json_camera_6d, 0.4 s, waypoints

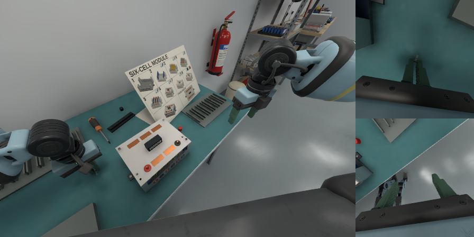R 236 -5 439, 0 68 73, 94 -26 24, 80. L -313 190 444, 0 69 73, -73 49 -47, 8. Base. Head -9 47. Camera 478, 0 -68 -73
{"right": {"position": [0.236, -0.005, 0.439], "rotation": [-0.353, -0.683, 0.639, 0.936, -0.259, 0.240], "gripper": 0.080}, "left": {"position": [-0.313, 0.190, 0.444], "rotation": [0.678, 0.535, -0.504, -0.735, 0.493, -0.466], "gripper": 0.008}, "base": [0.000, 0.000, 0.000], "head": [-0.151, 0.821]}

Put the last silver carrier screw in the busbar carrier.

{"right": {"position": [0.237, -0.005, 0.439], "rotation": [-0.353, -0.683, 0.639, 0.936, -0.259, 0.240], "gripper": 0.080}, "left": {"position": [-0.313, 0.101, 0.351], "rotation": [0.678, 0.535, -0.504, -0.735, 0.493, -0.466], "gripper": 0.000}, "base": [0.000, 0.000, 0.000], "head": [-0.151, 0.821]}
